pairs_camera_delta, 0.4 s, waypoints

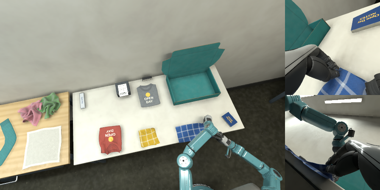R 540 311 1278, -75 -33 57, -33 -57 -75, 0, tips 14 39 125, 22 48 125, 4 47 126. L 515 226 1334, 5 42 91, -24 89 -40, 0, tips 15 -38 125, 22 -51 126, 4 -50 125. Base. Camera 1344, -5 -42 -90

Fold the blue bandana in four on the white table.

R: position x=+1 y=+5 z=-2 grip=+1 thumb thumb_x=+2 thumb_y=+10 thumb_z=-3 index index_x=-2 index_y=-7 index_z=-3 middle middle_x=+1 middle_y=-3 middle_z=-2 | L: position x=+1 y=+6 z=-3 grip=+1 thumb thumb_x=+1 thumb_y=-10 thumb_z=-3 index index_x=-1 index_y=+8 index_z=-3 middle middle_x=+0 middle_y=+1 middle_z=-1 | base forward=+0 left=+0 turn_left=+0.0
